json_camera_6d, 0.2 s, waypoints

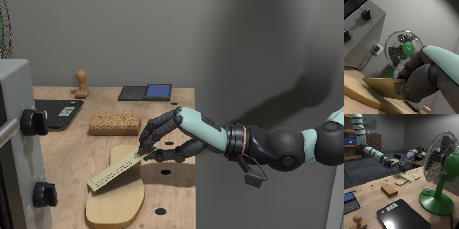R -43 62 671, -87 43 22, -48 -82 -31, 0, tips 15 39 123, 21 51 125, 5 51 124, -11 49 121, -28 49 110. Base. Camera 1253, -1 -93 -38
{"arm": {"position": [-0.043, 0.062, 0.671], "rotation": [-0.049, 0.380, -0.924, -0.482, -0.819, -0.311], "gripper": 0.000, "thumb": [0.015, 0.039, 0.123], "index": [0.021, 0.051, 0.125], "middle": [0.005, 0.051, 0.124], "ring": [-0.011, 0.049, 0.121], "little": [-0.028, 0.049, 0.110]}, "base": [0.000, 0.000, 0.000]}

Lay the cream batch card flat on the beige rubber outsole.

{"arm": {"position": [-0.043, 0.081, 0.680], "rotation": [-0.049, 0.377, -0.925, -0.571, -0.771, -0.284], "gripper": 0.000, "thumb": [0.015, 0.045, 0.121], "index": [0.020, 0.045, 0.122], "middle": [0.005, 0.051, 0.124], "ring": [-0.011, 0.047, 0.120], "little": [-0.029, 0.049, 0.110]}, "base": [0.000, 0.000, 0.000]}
